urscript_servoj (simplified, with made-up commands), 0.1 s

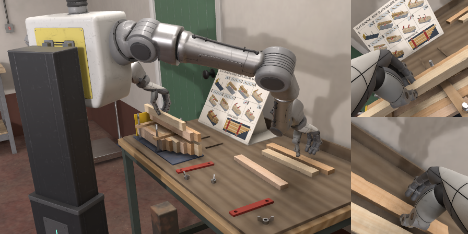R joints 29 75 -74 87 17 -28 103, 585 -565 57, 4 9 -99, 89 -46 0, 40, tips 14 22 134, 25 78 135, 6 78 135, -11 79 132. L joints 59 50 -92 124 20 -55 82, 528 53 171, -5 -8 -100, -87 49 1, 12, tips 16 -36 134, 25 -65 135, 7 -65 135, -11 -64 131. Torso joints 888. Base. Camera -906 -996 716, 79 54 -31, 54 -84 -8
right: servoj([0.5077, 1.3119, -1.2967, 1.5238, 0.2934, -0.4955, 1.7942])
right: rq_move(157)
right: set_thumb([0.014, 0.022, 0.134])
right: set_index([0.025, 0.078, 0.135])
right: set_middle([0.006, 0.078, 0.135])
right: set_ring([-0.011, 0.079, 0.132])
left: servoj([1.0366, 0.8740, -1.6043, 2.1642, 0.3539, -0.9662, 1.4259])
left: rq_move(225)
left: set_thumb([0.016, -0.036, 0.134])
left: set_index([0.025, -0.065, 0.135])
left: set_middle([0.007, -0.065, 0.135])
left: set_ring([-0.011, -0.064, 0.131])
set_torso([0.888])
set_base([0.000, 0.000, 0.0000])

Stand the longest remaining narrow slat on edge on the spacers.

right: servoj([0.4859, 1.2800, -1.2828, 1.4862, 0.2676, -0.4865, 1.7994])
right: set_index([0.025, 0.079, 0.135])
left: servoj([1.0076, 0.8616, -1.6073, 2.1226, 0.3306, -0.9349, 1.4113])
left: rq_move(255)
left: set_thumb([0.017, -0.062, 0.124])
left: set_index([0.022, -0.048, 0.129])
left: set_middle([0.006, -0.058, 0.132])
left: set_ring([-0.011, -0.059, 0.129])
set_base([0.000, 0.000, -0.0003])
